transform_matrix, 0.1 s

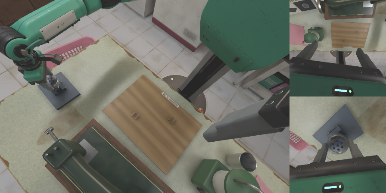R 779 -340 98, 1 -1 -100, 39 92 -1, 58. L 609 186 508, 0 0 -100, 0 -100 0, 110. Camera 692 87 637, -33 -24 -91, -78 61 12
right matrix: -0.920 0.392 0.011 0.779 0.392 0.920 -0.010 -0.340 -0.014 -0.005 -1.000 0.098; gripper: 0.058
left matrix: 1.000 -0.001 -0.002 0.609 -0.001 -1.000 0.001 0.186 -0.002 -0.001 -1.000 0.508; gripper: 0.110

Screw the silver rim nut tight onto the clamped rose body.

right matrix: -0.694 0.720 0.008 0.778 0.720 0.694 -0.011 -0.340 -0.014 -0.002 -1.000 0.098; gripper: 0.048
left matrix: 1.000 -0.001 -0.001 0.609 -0.001 -1.000 0.001 0.186 -0.001 -0.001 -1.000 0.508
